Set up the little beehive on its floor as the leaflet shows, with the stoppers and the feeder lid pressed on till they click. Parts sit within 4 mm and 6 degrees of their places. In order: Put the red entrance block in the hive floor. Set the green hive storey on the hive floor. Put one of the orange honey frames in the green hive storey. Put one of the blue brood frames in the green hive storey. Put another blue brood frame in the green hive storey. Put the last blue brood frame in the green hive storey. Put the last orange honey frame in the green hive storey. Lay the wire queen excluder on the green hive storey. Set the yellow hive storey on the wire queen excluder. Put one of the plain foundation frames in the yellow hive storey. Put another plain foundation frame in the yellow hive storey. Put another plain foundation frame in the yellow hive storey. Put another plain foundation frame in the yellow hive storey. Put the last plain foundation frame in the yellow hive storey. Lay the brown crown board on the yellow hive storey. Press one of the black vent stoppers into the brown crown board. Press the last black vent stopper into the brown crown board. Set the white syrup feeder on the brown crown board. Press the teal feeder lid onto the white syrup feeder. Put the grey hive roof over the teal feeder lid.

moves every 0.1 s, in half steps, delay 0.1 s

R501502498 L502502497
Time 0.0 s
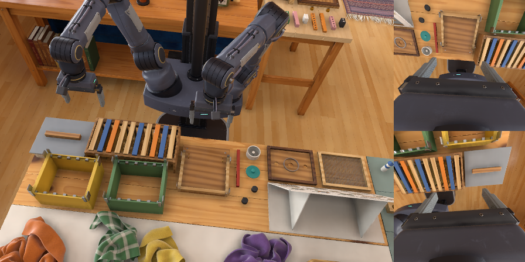C556 R416716423500600500400500509110e433655496 L524712402500600500400500510110e569655464

R501498498 L500500496
R499490497e503486518 L499490497e509484513
R500476496e502470516 L499478497e509468513
R502464497e501456517 L501464498e509454513
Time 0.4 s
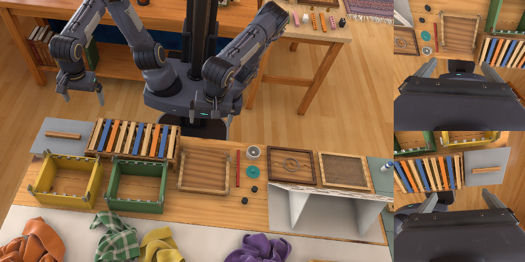C556 R416714423500600500400500509110e433654497 L524710402500600500400500510110e569655463

R502454497e503454518 L502454497e507450514
R499444497e503452518 L502444497e507450514
R501450498e503454518 L501450498e509452513
R501456498e503454518 L501456498e509452513
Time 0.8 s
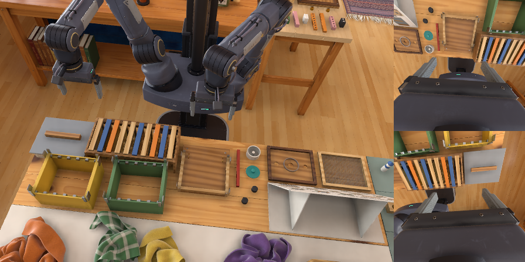C556 R416704423500600500400500509110e433646496 L524700402500600500400500510110e569646464

R502458497e503454518 L500460496e509452513
R500458496e501456517 L500460496e507452514
R499458497e503454518 L499460497e507452514
R499460497e503454518 L501458498e507452514
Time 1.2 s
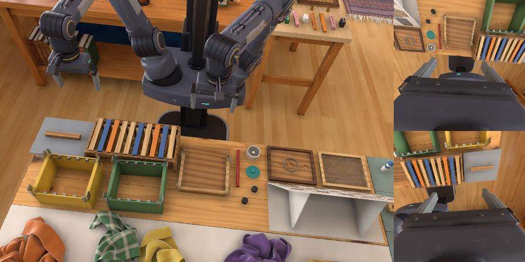C556 R416695423500600500400500509110e433637496 L524691402500600500400500510110e569637463

R502458497e503454518 L502458497e510452514
R502460497e501454520 L502460497e510452514
R501460498e501454520 L500462496e509452513
R499462497e501454520 L499462497e507452514
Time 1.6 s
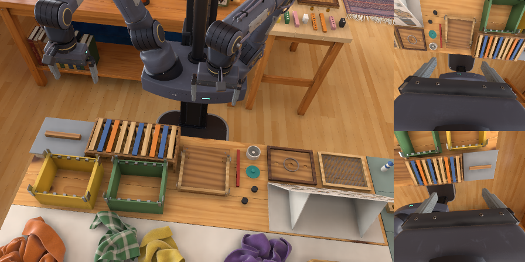C556 R416686423500600500400500509110e433628496 L524682402500600500400500510110e569628463

R500460496e503454518 L499460497e507452514
R502460497e503454518 L501462498e509452515
R502466497e503454521 L502466497e510452514
R499480497e501464520 L502480497e510462514
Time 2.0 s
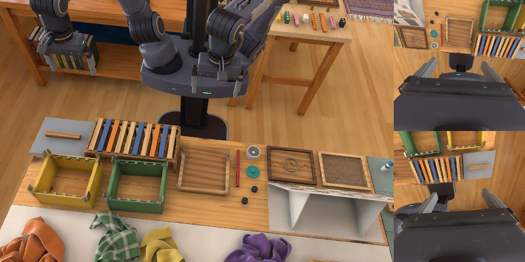C556 R416677423500600500400500509110e433619496 L524673402500600500400500510110e569619463

Re503480518
hold
hold
hold
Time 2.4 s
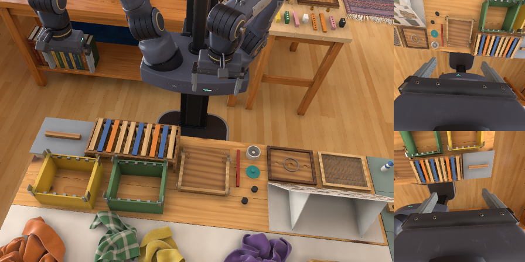C556 R416676423500600500400500509110e433614496 L524672402500600500400500509110e569614463

R502496497 L502498497
R504480493 L505480496
R507468485500500500460 L510470495500500500460
R513490468500500500460 L519498496500500500460
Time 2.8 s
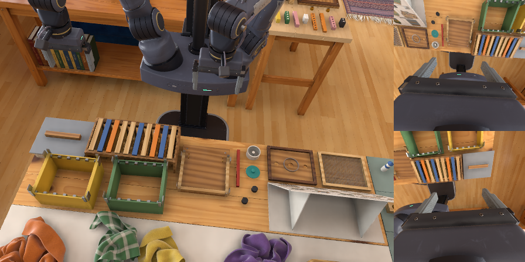C556 R416673422500600500400500509110e433614496 L525669402500600500400500509110e569614463

R521526452500498500460 L529542492500500500460
R528564437 L535580489
R530586431500498500460 L535598489502500501460
R531598430500498500460 L537614495502500501460
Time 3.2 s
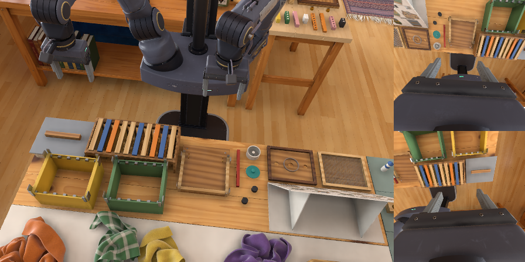C556 R421680413500600500400500508076e433615488 L530678401500600500400500509082e572614464

R530596431500500500466 L535616497500500500460
R528596435500500500500 L539614499500500500460
R528598435 L540614500500500500460
R525594435499498502500 L543614499500500500473
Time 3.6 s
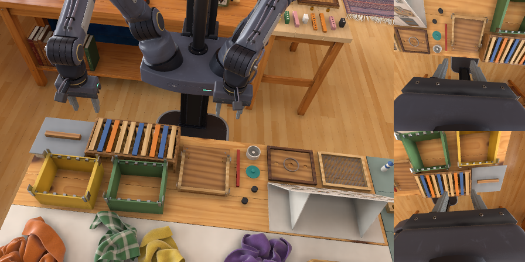C556 R427699399501600501400500507047e433620473 L538702401500600501400500510046e574615462

R529596433 L545620496
R529600433 L544620495
R529600436498498499500 L539614494
R529598436 L537614495
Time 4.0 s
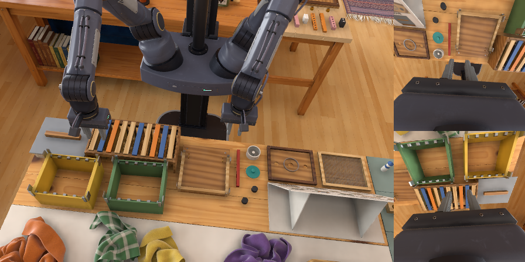C556 R433719387500600501400500506036e434628457 L547725401500600501400500510026e574619455

R532600435 L538618493
R530602438 L538618496
R524600449500498500500 L539616499
R513584465 L533612500
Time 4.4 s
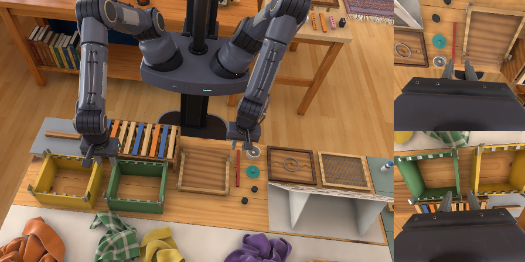C556 R439739374500600500400500505036e437641441 L554749400500600501400500509026e573627442

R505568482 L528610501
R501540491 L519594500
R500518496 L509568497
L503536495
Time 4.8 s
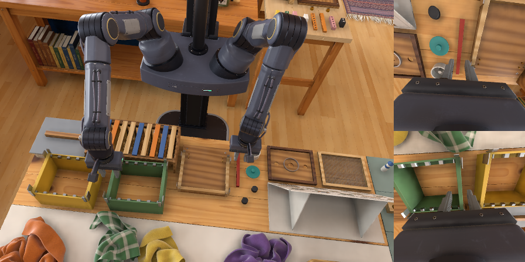C556 R440751371500600500400500505036e438650434 L559769401500600501400500510026e572639429

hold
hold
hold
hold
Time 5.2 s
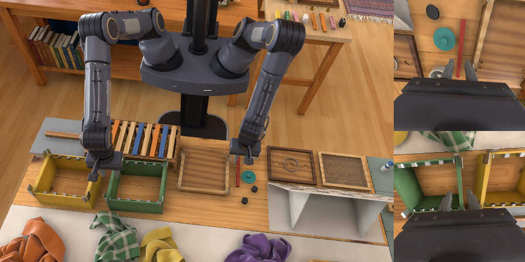C556 R440751371500600500400500505036e438650434 L560772401500600500400500509026e571642426

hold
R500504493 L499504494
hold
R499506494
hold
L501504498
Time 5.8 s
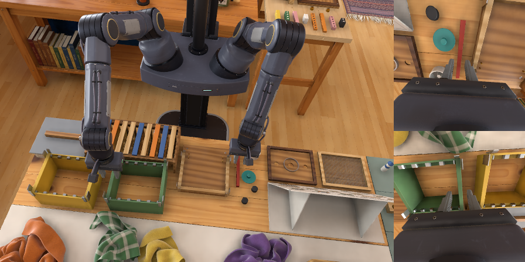C556 R440751371500600500400500505036e438651434 L559772400500600500400500510026e571643426

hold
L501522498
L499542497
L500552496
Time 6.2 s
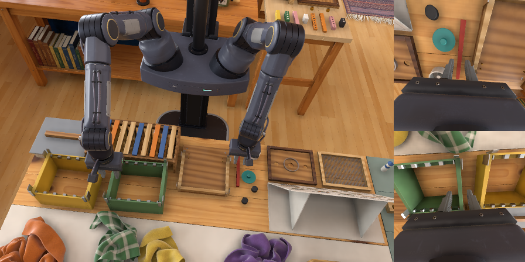C556 R440751371500600500400500505036e438651434 L560775400500600500400500510026e571644426

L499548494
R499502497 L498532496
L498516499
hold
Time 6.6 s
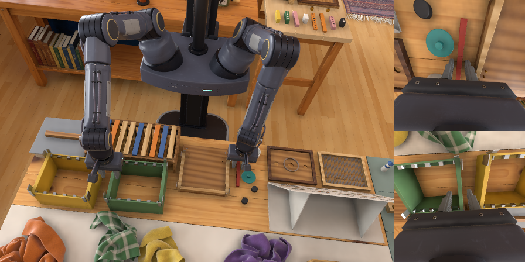C556 R440751371500600500400500505036e438651434 L559782400500600500400500509026e569651421

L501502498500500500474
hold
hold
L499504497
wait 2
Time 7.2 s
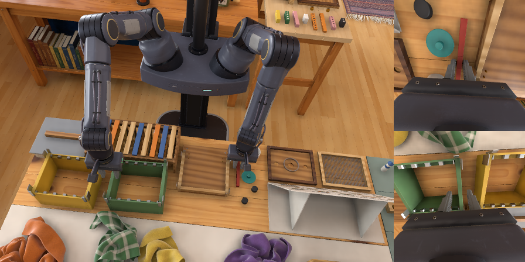C556 R440751371500600500400500505036e438651434 L559782400500600500400500509012e569651421

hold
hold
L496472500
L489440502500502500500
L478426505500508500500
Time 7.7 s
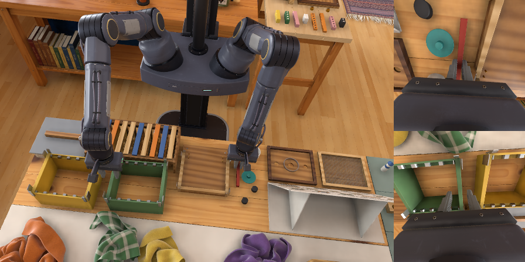C556 R440751371500600500400500505036e438651434 L559780400500600500400500509011e569649422

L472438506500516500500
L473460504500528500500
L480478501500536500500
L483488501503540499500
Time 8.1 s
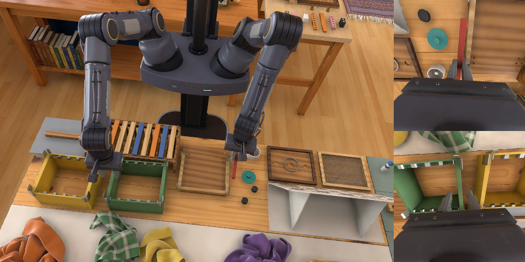C556 R440751371500600500400500505036e438651434 L554767402500600499402500521011e569639429

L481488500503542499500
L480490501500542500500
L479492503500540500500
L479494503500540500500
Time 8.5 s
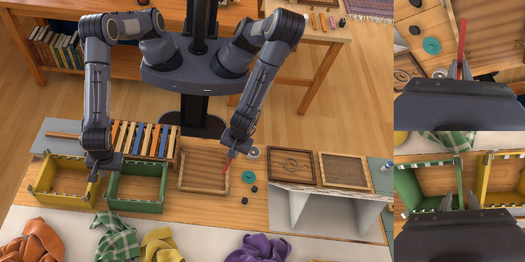C556 R440751371500600500400500505036e438651434 L550764402500600500412500548011e570637430

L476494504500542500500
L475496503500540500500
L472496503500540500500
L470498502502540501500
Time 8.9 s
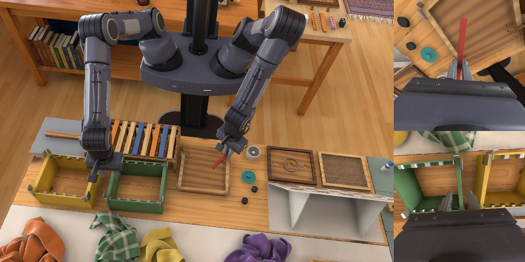C556 R440751371500600500400500505036e438651434 L545762404500600500430500571011e570637431

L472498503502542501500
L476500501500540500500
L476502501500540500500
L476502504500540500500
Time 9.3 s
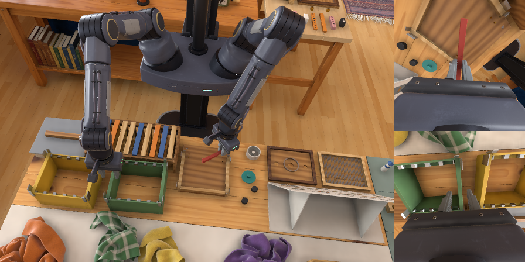C556 R440751371500600500400500505036e438651434 L539761405500600500453500588011e569637430

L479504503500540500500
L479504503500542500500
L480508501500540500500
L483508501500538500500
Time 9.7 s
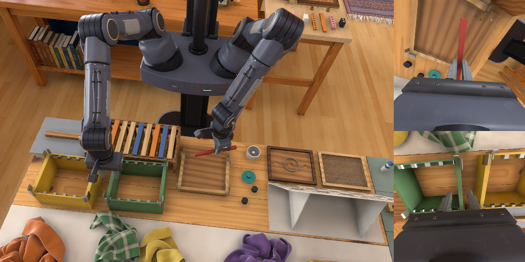C556 R440751371500600500400500505036e438651434 L535761406500600500480500598011e569638429

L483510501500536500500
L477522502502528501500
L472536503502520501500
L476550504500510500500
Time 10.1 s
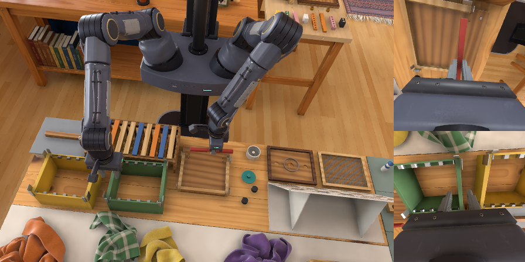C556 R440751371500600500400500505036e438651434 L531763407500600500505500600011e568641427

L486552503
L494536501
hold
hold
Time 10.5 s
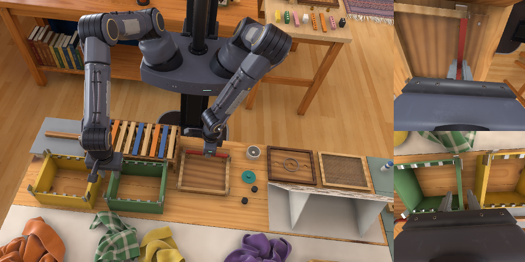C556 R440751371500600500400500505036e438651434 L527772408500600500509500600011e562647423

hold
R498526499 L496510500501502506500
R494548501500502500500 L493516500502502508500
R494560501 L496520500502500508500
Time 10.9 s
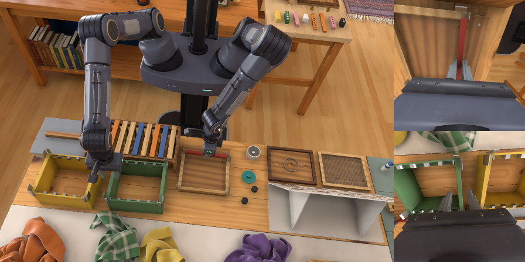C556 R440754371500600500400500505036e438651434 L527773408498600500510500600011e562647423

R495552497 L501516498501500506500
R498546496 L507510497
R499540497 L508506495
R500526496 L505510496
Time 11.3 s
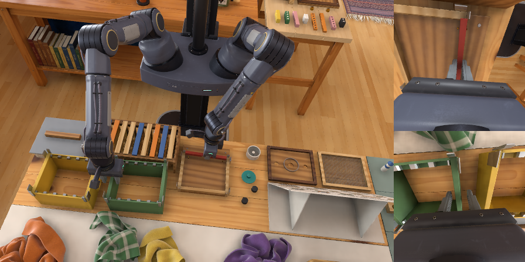C556 R439764371500600500400500505036e438657431 L527775408495600501510500600011e564649421

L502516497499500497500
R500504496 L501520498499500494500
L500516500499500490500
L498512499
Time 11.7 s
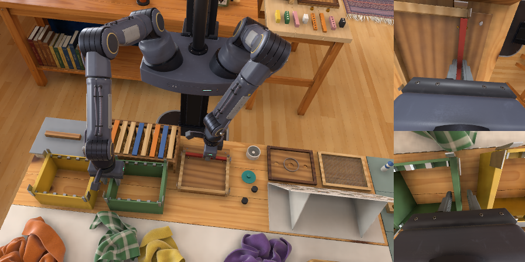C556 R439766371500600500400500505036e438659430 L527778408497600500510500600011e562651421

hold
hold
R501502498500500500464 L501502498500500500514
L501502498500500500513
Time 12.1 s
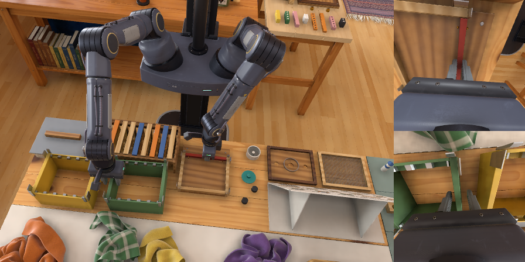C556 R439766371500600500400500505036e438659430 L527779408500600500510500600011e559651420

hold
hold
hold
hold
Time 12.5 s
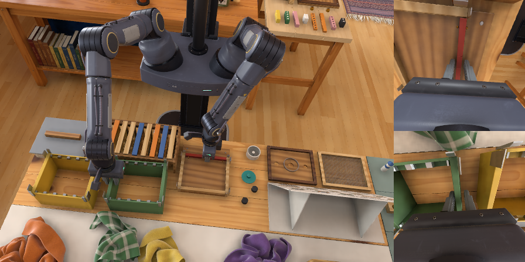C556 R439766371500600500400500505015e438658430 L527779408500600500510500600024e558651421

hold
hold
L499504497
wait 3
R498474499 L508474498
R499440502 L521446497500498500497
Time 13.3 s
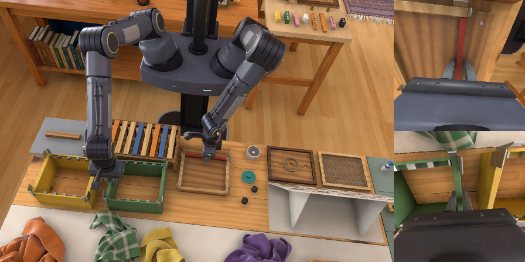C556 R439766371500600500400500505012e438658430 L527779408500600500510500600024e558651421

R506406499 L555438495500482500507
R508392498 L588454492500464500500
R522392500 L606476490502456501500
R540398504 L614490490502454501500
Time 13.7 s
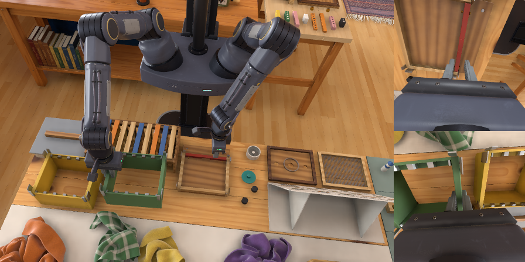C556 R439749372499600500400499505012e438649435 L537768408500600499498501600024e569642427

R569418515 L615500491500456500500
R589438524501502498500 L616500494501456498500
R600464529e531454534 L614498493501456498500
R603482528e530464527 L616496489500456500500
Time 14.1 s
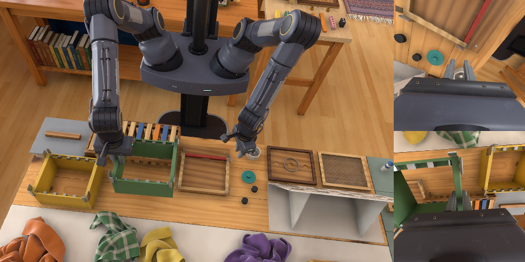C556 R452732375499600500400499506012e444638442 L560766406500600500466500594021e583639432

R606496530 L618498490500456500500
R610502533499502497500 L620498491500456500500
R606510530 L614498490501456498500
R604516527 L612498489501456498500
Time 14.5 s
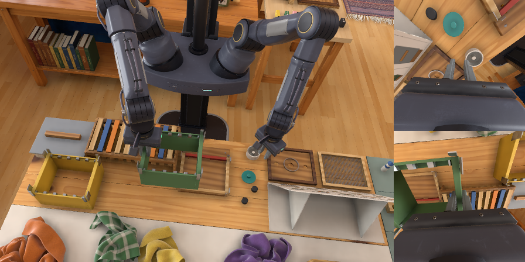C556 R474730382499600500400499507012e453633444 L585765405499600500439500579021e597639438

R604532527502502497500 L613494487501456498500
R600548526 L617490487500456500500
R576566523 L614490485500458500500
R550578518 L617492485500456500500
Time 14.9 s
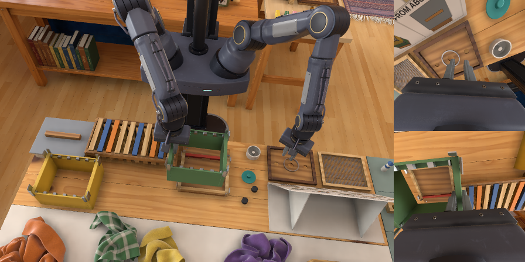C556 R497737389498600500400498509012e467635441 L611763403499600500415499553021e609641445

R524576511 L621496485501454498500
R508558503 L621500490501454498500
R498532499 L607516493499458497500e542532513
L586534496498464499500e539540506
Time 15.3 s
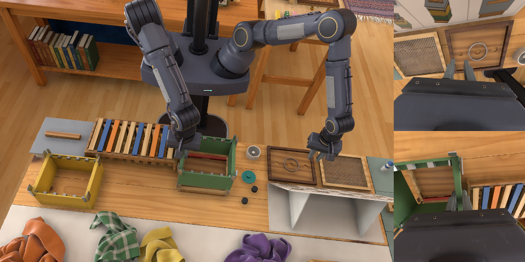C556 R502750392499600500400499509012e471640438 L634762401500600501404499527021e614645446

R499500497499500497500 L557546496500476500500e530540498
R499500497 L527546498
L507532497
R497502498500500496500 L499514497499500497500
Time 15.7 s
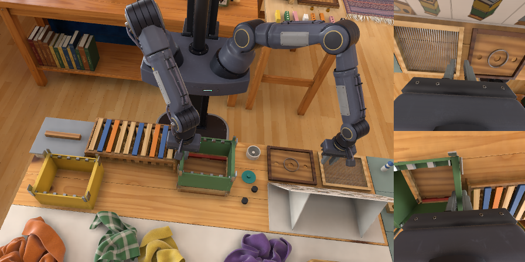C556 R502751392499600500400499509012e471640437 L646769400499600501400499510021e620654445

hold
R499500497
hold
hold
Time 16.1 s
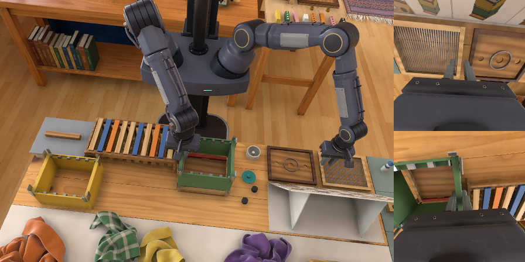C556 R502751392500600500400500509012e470640437 L646771400500600500400500510021e620655444

R499512497499500497500
R497526498
R497532498
R498530496
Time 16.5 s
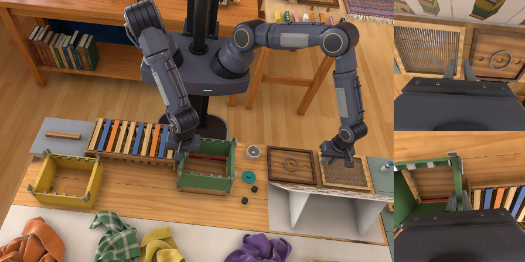C556 R502753392500600500400500509012e471641436 L647771400500600500400500510021e620655444

R499522497
R498520499500500500514
R498514499500500500510
hold
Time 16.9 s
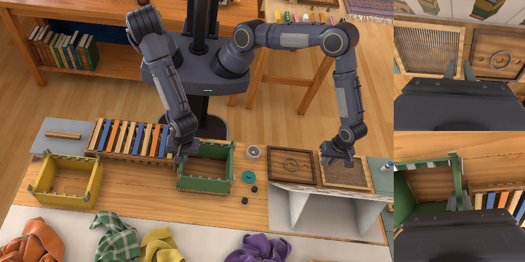C556 R502758392499600500400499509012e472644434 L646771400500600500400500510021e620655444

hold
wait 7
R497502498
hold
hold
